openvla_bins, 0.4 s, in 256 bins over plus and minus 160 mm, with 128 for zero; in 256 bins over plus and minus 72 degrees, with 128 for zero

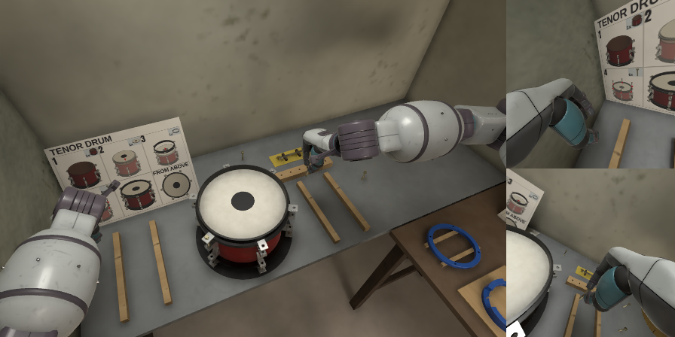R 174 -13 869, -3 60 80, -28 -77 57, 0, tips 21 44 153, 24 71 155, 9 54 83. L -474 192 812, 0 66 75, 95 23 -21, 32, tips 22 -32 153, 30 -84 155, 6 -84 154. Base. Camera 877, 0 -66 -75

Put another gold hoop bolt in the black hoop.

101 161 71 128 133 133 0 128 128 128 128 128 128 128 128 128 128 128 128 128 128 128 67 128 128 128 128 128 128 128 128 128 128 128 128
